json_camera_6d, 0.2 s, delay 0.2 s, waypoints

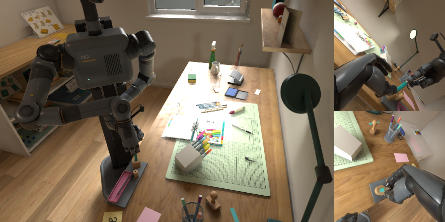R -151 173 1015, -4 60 80, 31 77 -56, 4, tips 16 35 123, 25 60 125, 6 51 123, -14 43 57. L -174 142 1122, 21 57 -79, -98 17 -14, 40, tips 17 -18 124, 26 -75 124, 6 -75 124, -13 -40 66. Base. Camera 863, -5 -80 -59
{"right": {"position": [-0.151, 0.173, 1.015], "rotation": [0.949, -0.229, 0.216, 0.312, 0.770, -0.556], "gripper": 0.004, "thumb": [0.016, 0.035, 0.123], "index": [0.025, 0.060, 0.125], "middle": [0.006, 0.051, 0.123], "ring": [-0.014, 0.043, 0.057]}, "left": {"position": [-0.174, 0.142, 1.122], "rotation": [-0.053, -0.801, -0.596, -0.976, 0.167, -0.138], "gripper": 0.040, "thumb": [0.017, -0.018, 0.124], "index": [0.026, -0.075, 0.124], "middle": [0.006, -0.075, 0.124], "ring": [-0.013, -0.040, 0.066]}, "base": [0.000, 0.000, 0.000]}

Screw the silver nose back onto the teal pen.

{"right": {"position": [-0.150, 0.172, 1.016], "rotation": [0.947, -0.229, 0.226, 0.318, 0.769, -0.555], "gripper": 0.004, "thumb": [0.016, 0.034, 0.123], "index": [0.025, 0.060, 0.125], "middle": [0.006, 0.051, 0.123], "ring": [-0.013, 0.043, 0.057]}, "left": {"position": [-0.173, 0.143, 1.121], "rotation": [-0.053, -0.801, -0.596, -0.976, 0.167, -0.138], "gripper": 0.040, "thumb": [0.017, -0.018, 0.123], "index": [0.026, -0.075, 0.124], "middle": [0.006, -0.074, 0.124], "ring": [-0.013, -0.041, 0.066]}, "base": [0.000, 0.000, 0.001]}
